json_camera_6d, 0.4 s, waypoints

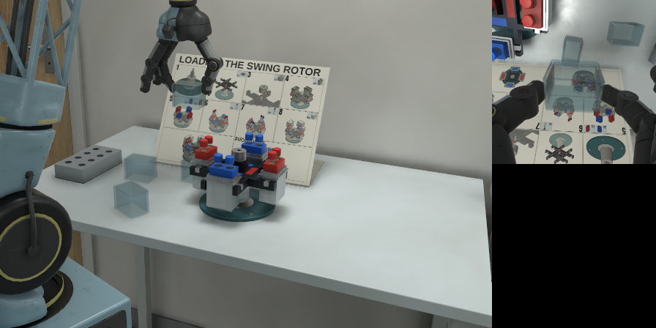R -131 -183 1239, 2 90 43, -95 -12 30, 60, tips 0 -44 176, 30 96 176, 0 40 178, -30 95 176. Base. Camera 514, 3 -93 -36
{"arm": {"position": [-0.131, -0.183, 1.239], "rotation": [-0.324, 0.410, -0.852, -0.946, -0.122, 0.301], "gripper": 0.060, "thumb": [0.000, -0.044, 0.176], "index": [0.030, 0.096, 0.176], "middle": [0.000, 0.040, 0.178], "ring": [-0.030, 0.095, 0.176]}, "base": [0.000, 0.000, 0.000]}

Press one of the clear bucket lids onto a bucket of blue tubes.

{"arm": {"position": [0.017, -0.152, 1.193], "rotation": [-0.399, 0.399, -0.825, -0.916, -0.144, 0.374], "gripper": 0.045, "thumb": [0.000, -0.034, 0.175], "index": [0.030, 0.096, 0.176], "middle": [0.000, 0.026, 0.176], "ring": [-0.030, 0.095, 0.176]}, "base": [0.000, 0.000, 0.000]}
